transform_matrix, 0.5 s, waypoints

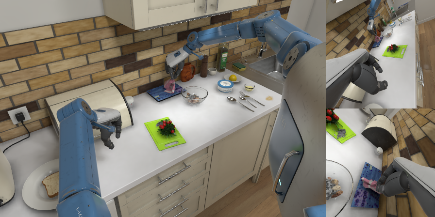R 574 -933 1040, 11 -23 -97, 89 46 -1, 0, tips 18 55 177, 24 73 178, 9 63 93, -14 59 83, -30 58 75. L 710 -229 1105, -2 -11 -99, 11 99 -11, 20, tips 21 -37 177, 22 -96 178, 9 -62 105, -14 -57 94, -30 -55 85. Camera 370 439 1765, 16 -80 -58, -98 -19 -2
right matrix: -0.450 0.886 0.114 0.574 0.855 0.464 -0.229 -0.933 -0.256 -0.005 -0.967 1.040; gripper: 0.000; thumb: 0.018 0.055 0.177; index: 0.024 0.073 0.178; middle: 0.009 0.063 0.093; ring: -0.014 0.059 0.083; little: -0.030 0.058 0.075
left matrix: -0.994 0.108 -0.016 0.710 0.109 0.988 -0.105 -0.229 0.004 -0.106 -0.994 1.105; gripper: 0.020; thumb: 0.021 -0.037 0.177; index: 0.022 -0.096 0.178; middle: 0.009 -0.062 0.105; ring: -0.014 -0.057 0.094; little: -0.030 -0.055 0.085

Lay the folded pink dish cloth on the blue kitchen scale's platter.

right matrix: -0.550 0.815 0.183 0.631 0.758 0.579 -0.302 -0.900 -0.352 -0.027 -0.936 1.105; thumb: 0.022 0.065 0.174; index: 0.025 0.065 0.176
left matrix: -0.994 0.108 -0.016 0.710 0.109 0.988 -0.105 -0.230 0.004 -0.106 -0.994 1.105; thumb: 0.021 -0.037 0.176; index: 0.021 -0.096 0.178; middle: 0.009 -0.061 0.105; little: -0.030 -0.056 0.085
